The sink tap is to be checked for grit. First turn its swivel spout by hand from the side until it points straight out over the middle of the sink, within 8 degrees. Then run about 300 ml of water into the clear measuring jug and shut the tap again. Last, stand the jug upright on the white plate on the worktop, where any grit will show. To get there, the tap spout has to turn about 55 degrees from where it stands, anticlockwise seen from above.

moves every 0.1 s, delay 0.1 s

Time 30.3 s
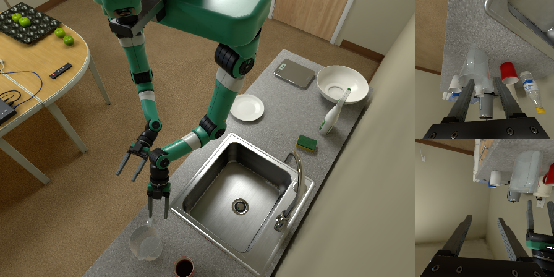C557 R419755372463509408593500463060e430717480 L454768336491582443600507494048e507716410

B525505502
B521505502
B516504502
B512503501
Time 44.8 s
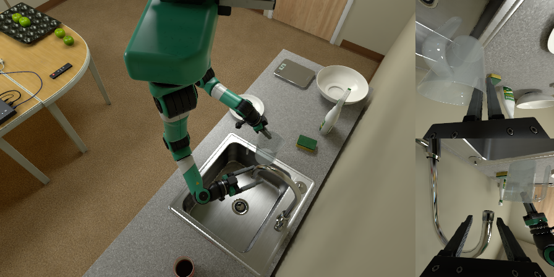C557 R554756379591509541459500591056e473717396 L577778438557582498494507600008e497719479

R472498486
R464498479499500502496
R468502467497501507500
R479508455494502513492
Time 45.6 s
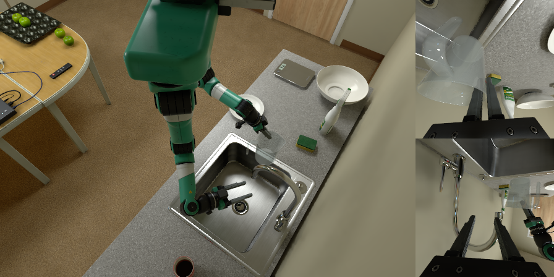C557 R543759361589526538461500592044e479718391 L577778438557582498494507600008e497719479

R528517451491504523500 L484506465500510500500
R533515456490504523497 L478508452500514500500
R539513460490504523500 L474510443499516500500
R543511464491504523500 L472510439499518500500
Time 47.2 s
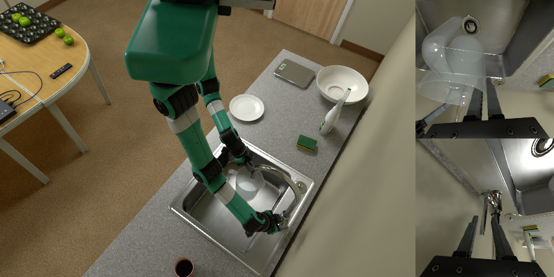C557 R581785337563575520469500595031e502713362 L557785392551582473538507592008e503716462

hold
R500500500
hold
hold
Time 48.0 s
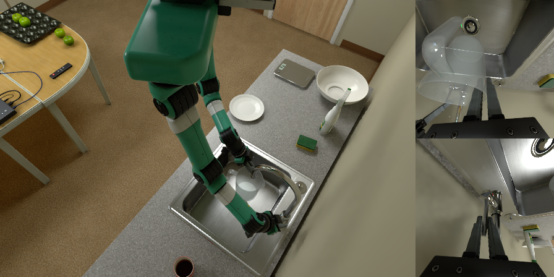C557 R581785337563575521469499595012e502712361 L557785392551582473538507592008e503716462

hold
hold
hold
hold
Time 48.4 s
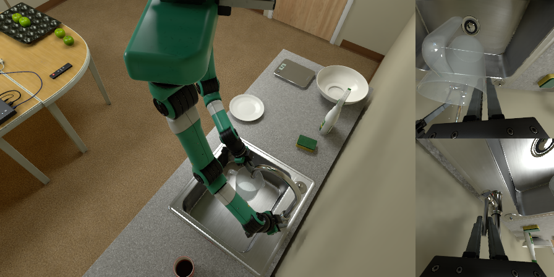C557 R581785337563575521469499595012e502712361 L556785392551582473538507592008e503716462

hold
hold
hold
hold
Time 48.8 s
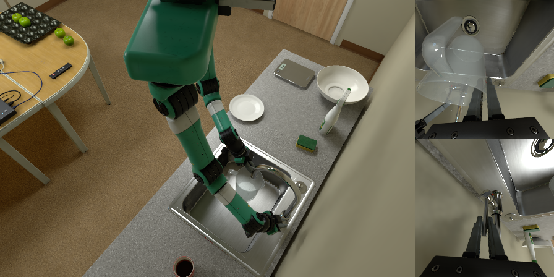C557 R581785337563575521469499595012e502712361 L556785392551582473538507592008e503716462

hold
hold
hold
hold
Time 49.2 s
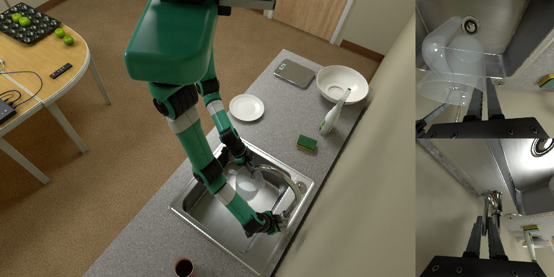C557 R581785337563575521469499595011e502712361 L556785392551582473538507592008e503716462

hold
R498500503495500495500
R495500505491500490500
R492500507487500484500
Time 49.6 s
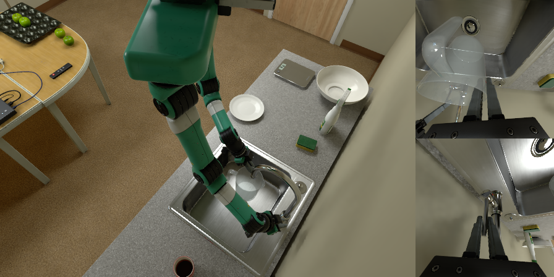C557 R581785337563575521469500595012e502712361 L557785392551582473538507592008e503716462

R490500509485500481500
R490501510484499479500
R490501510483500478500
R490502510484500479500
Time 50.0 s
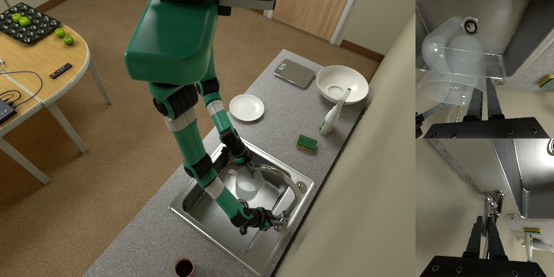C557 R578785339576565511471518594011e493716369 L556785392551582473538507592008e503716462

R491502508485500482500
R494502506489500487500
hold
hold
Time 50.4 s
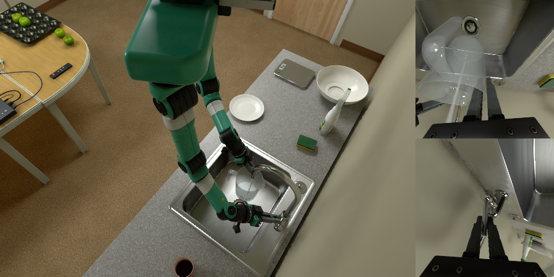C557 R575786341587549503476536590012e488718374 L556785392551582473538507592008e503716462

hold
hold
hold
hold
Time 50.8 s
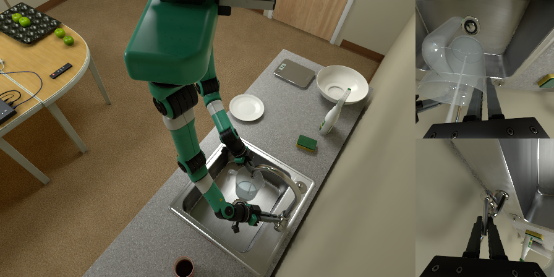C557 R575786342588547502477539589012e488718374 L556785392551582473538507592008e503716462

hold
L500499500499500501500
hold
hold
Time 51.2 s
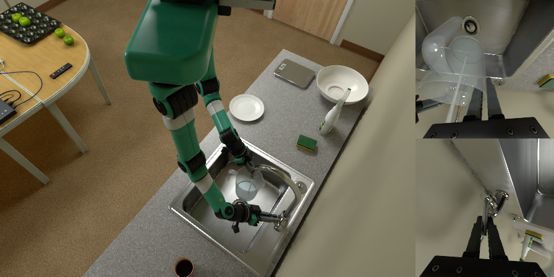C557 R575786342588547502477539589012e488718374 L556785392551582473538507592008e503716462

hold
hold
hold
hold
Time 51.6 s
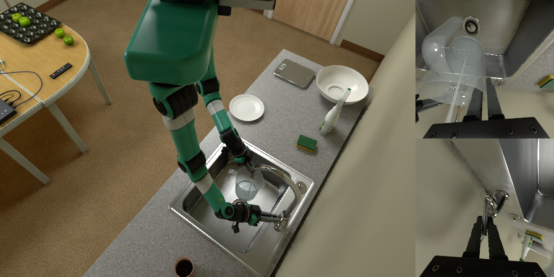C557 R574786342588547502477539589012e488718374 L556785392551582473538507592008e503716462

hold
hold
hold
hold
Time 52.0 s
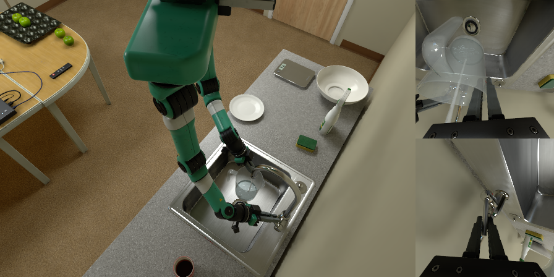C557 R574786342588547502477539589012e488718374 L556785392551582473538507592008e503716462

hold
hold
hold
hold
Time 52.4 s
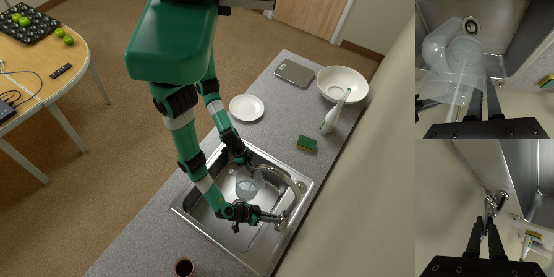C557 R574786342588547502477539589012e488718374 L556785392551582473538507592008e503716462

hold
hold
hold
hold
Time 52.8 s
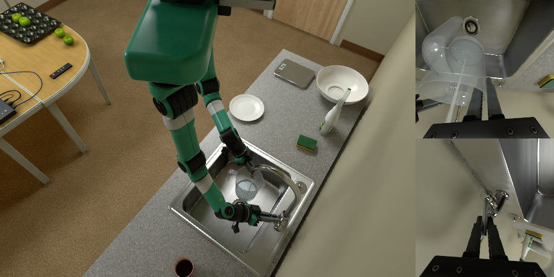C557 R574786342588547502477539589012e488718374 L556785392551582473538507592008e503716462

hold
hold
hold
hold
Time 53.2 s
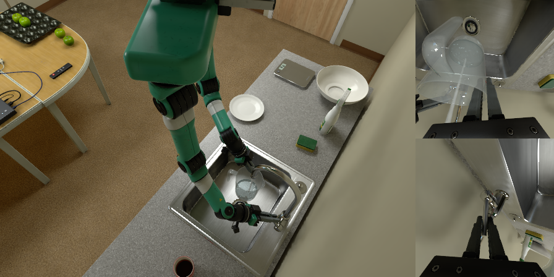C557 R574786342588547502477539589012e488718374 L556785392551582473538507592008e503716462

hold
hold
hold
hold
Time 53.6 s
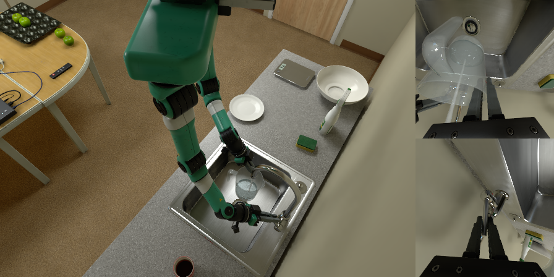C557 R574786342588547502477539589011e488718374 L556785392551582473538507592008e503716462

hold
hold
hold
hold
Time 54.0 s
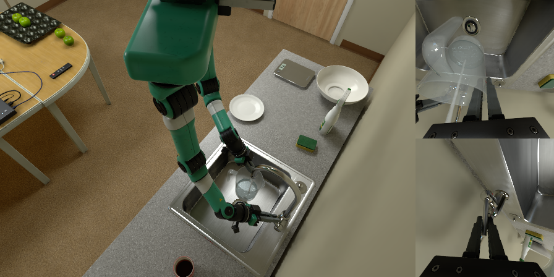C557 R574786342588547502477539589011e488718374 L556785392551582473538507592008e503716462

hold
hold
hold
hold
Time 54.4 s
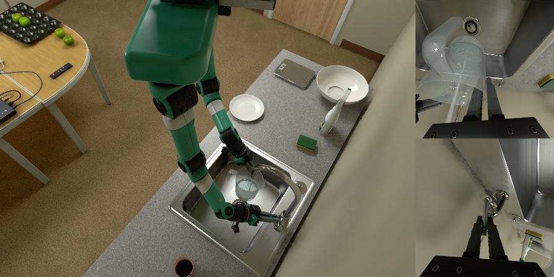C557 R574786342588547502477539589011e488718374 L556785392551582473538507592008e503716462

hold
hold
hold
hold
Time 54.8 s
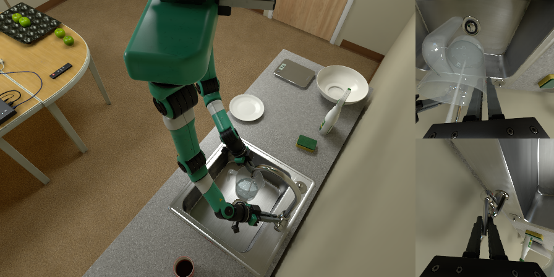C557 R574786342588547502477539589011e488718374 L556785392551582473538507592008e503716462

R501499501499500501500
R504498499503500506500
R507497497507500511500
R511496494511500517500
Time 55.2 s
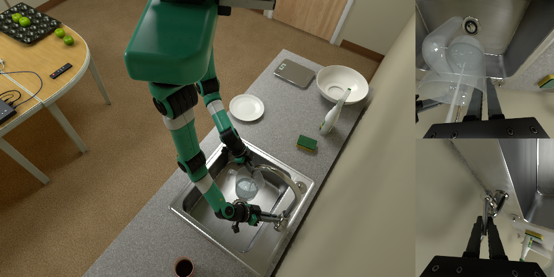C557 R574786342588548503476538589011e488718374 L556785392551582473538507592008e503716462

R513497493513501519500
R513498492515501521500
R514499491515501521500
R514500491514501520500
